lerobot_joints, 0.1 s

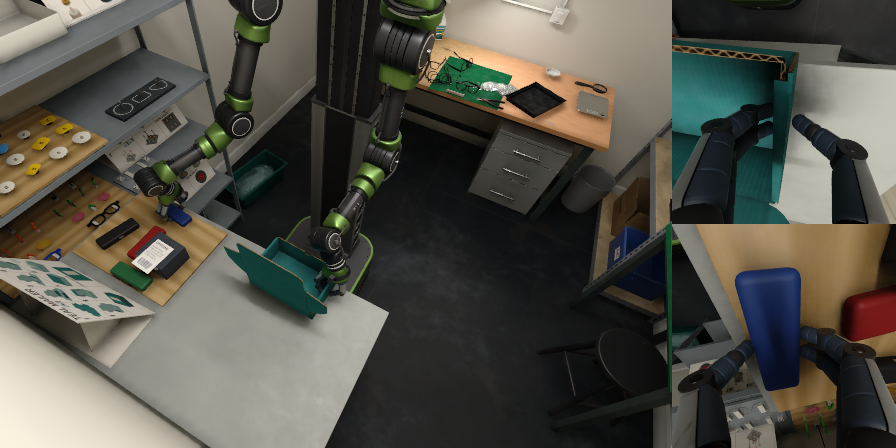R joints 24 13 64 -17 -106 -17, 449 -435 832, 12 -15 -98, 99 -7 14, 48, tips 0 -41 146, 12 25 147, -12 25 147. L joints -4 -8 90 -33 -77 -80, 441 237 842, 15 -15 -98, 6 99 -14, 17, tips 0 18 145, 12 -17 146, -12 -17 146. Torso joints 787. Base. Camera 957 467 1979, -55 -24 -80, -47 88 6
{"right_j1.pos": 24.3, "right_j2.pos": 13.3, "right_j3.pos": 64.2, "right_j4.pos": -17.2, "right_j5.pos": -105.6, "right_j6.pos": -17.1, "right_grip.pos": 38, "right_thumb_x.pos": 0.0, "right_thumb_y.pos": -41.0, "right_thumb_z.pos": 145.8, "right_index_x.pos": 11.5, "right_index_y.pos": 24.6, "right_index_z.pos": 147.0, "right_middle_x.pos": -11.5, "right_middle_y.pos": 24.5, "right_middle_z.pos": 146.8, "left_j1.pos": -3.5, "left_j2.pos": -7.7, "left_j3.pos": 90.3, "left_j4.pos": -32.9, "left_j5.pos": -76.7, "left_j6.pos": -80.1, "left_grip.pos": 14, "left_thumb_x.pos": 0.0, "left_thumb_y.pos": 17.8, "left_thumb_z.pos": 145.2, "left_index_x.pos": 11.5, "left_index_y.pos": -16.6, "left_index_z.pos": 146.3, "left_middle_x.pos": -11.5, "left_middle_y.pos": -17.0, "left_middle_z.pos": 146.3, "t1.pos": 787.1, "forward.pos": 0.0, "left.pos": 0.0, "turn_left.pos": 0.0}

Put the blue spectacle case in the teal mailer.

{"right_j1.pos": 24.3, "right_j2.pos": 13.3, "right_j3.pos": 64.2, "right_j4.pos": -17.3, "right_j5.pos": -105.6, "right_j6.pos": -17.0, "right_grip.pos": 26, "right_thumb_x.pos": 0.0, "right_thumb_y.pos": -30.0, "right_thumb_z.pos": 143.8, "right_index_x.pos": 11.5, "right_index_y.pos": 17.6, "right_index_z.pos": 145.0, "right_middle_x.pos": -11.5, "right_middle_y.pos": 18.5, "right_middle_z.pos": 144.8, "left_j1.pos": -3.5, "left_j2.pos": -7.7, "left_j3.pos": 90.3, "left_j4.pos": -32.9, "left_j5.pos": -76.8, "left_j6.pos": -80.1, "left_grip.pos": 8, "left_thumb_x.pos": 0.0, "left_thumb_y.pos": 13.8, "left_thumb_z.pos": 145.2, "left_index_x.pos": 11.5, "left_index_y.pos": -12.6, "left_index_z.pos": 146.3, "left_middle_x.pos": -11.5, "left_middle_y.pos": -13.0, "left_middle_z.pos": 146.3, "t1.pos": 787.1, "forward.pos": 0.0, "left.pos": -0.1, "turn_left.pos": 0.0}
